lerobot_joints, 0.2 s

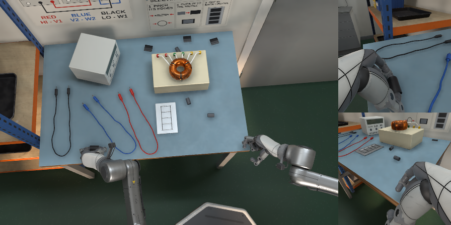R joints 39 45 -75 121 36 -35 65, 457 20 32, -34 47 -82, 81 59 0, 27, tips 15 21 122, 17 81 123, 7 47 80, -11 43 71. L joints -15 17 23 112 -13 -72 96, 375 655 7, 52 11 -85, 20 -98 -1, 12, tips 16 -30 122, 18 -71 123, 7 -47 79, -11 -44 70. Torso joints 752. Base. Camera 165 269 1382, 29 7 -95, 18 -98 -2
{"right_j1.pos": 39.1, "right_j2.pos": 45.1, "right_j3.pos": -74.9, "right_j4.pos": 120.6, "right_j5.pos": 36.0, "right_j6.pos": -35.3, "right_j7.pos": 65.1, "right_grip.pos": 26, "right_thumb_x.pos": 14.8, "right_thumb_y.pos": 20.8, "right_thumb_z.pos": 121.7, "right_index_x.pos": 16.7, "right_index_y.pos": 80.6, "right_index_z.pos": 123.1, "right_middle_x.pos": 7.0, "right_middle_y.pos": 46.9, "right_middle_z.pos": 79.9, "right_ring_x.pos": -10.9, "right_ring_y.pos": 43.3, "right_ring_z.pos": 71.3, "left_j1.pos": -15.0, "left_j2.pos": 17.1, "left_j3.pos": 22.8, "left_j4.pos": 112.1, "left_j5.pos": -13.5, "left_j6.pos": -71.7, "left_j7.pos": 95.9, "left_grip.pos": 12, "left_thumb_x.pos": 16.3, "left_thumb_y.pos": -30.0, "left_thumb_z.pos": 122.4, "left_index_x.pos": 18.0, "left_index_y.pos": -70.6, "left_index_z.pos": 123.3, "left_middle_x.pos": 6.8, "left_middle_y.pos": -46.7, "left_middle_z.pos": 79.2, "left_ring_x.pos": -11.1, "left_ring_y.pos": -43.9, "left_ring_z.pos": 69.9, "t1.pos": 751.7, "forward.pos": 0.0, "left.pos": 0.0, "turn_left.pos": 0.0}

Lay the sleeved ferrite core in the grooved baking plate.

{"right_j1.pos": 39.1, "right_j2.pos": 45.1, "right_j3.pos": -74.9, "right_j4.pos": 120.6, "right_j5.pos": 36.0, "right_j6.pos": -35.3, "right_j7.pos": 65.1, "right_grip.pos": 26, "right_thumb_x.pos": 14.5, "right_thumb_y.pos": 20.7, "right_thumb_z.pos": 121.6, "right_index_x.pos": 16.2, "right_index_y.pos": 79.9, "right_index_z.pos": 123.3, "right_middle_x.pos": 7.0, "right_middle_y.pos": 47.0, "right_middle_z.pos": 80.0, "right_ring_x.pos": -10.9, "right_ring_y.pos": 43.1, "right_ring_z.pos": 70.8, "left_j1.pos": -15.1, "left_j2.pos": 17.2, "left_j3.pos": 22.6, "left_j4.pos": 112.4, "left_j5.pos": -13.5, "left_j6.pos": -72.0, "left_j7.pos": 96.1, "left_grip.pos": 11, "left_thumb_x.pos": 16.4, "left_thumb_y.pos": -30.4, "left_thumb_z.pos": 122.5, "left_index_x.pos": 18.1, "left_index_y.pos": -70.6, "left_index_z.pos": 123.2, "left_middle_x.pos": 6.8, "left_middle_y.pos": -46.9, "left_middle_z.pos": 78.7, "left_ring_x.pos": -11.0, "left_ring_y.pos": -44.0, "left_ring_z.pos": 69.3, "t1.pos": 751.5, "forward.pos": -0.1, "left.pos": 0.0, "turn_left.pos": 0.0}
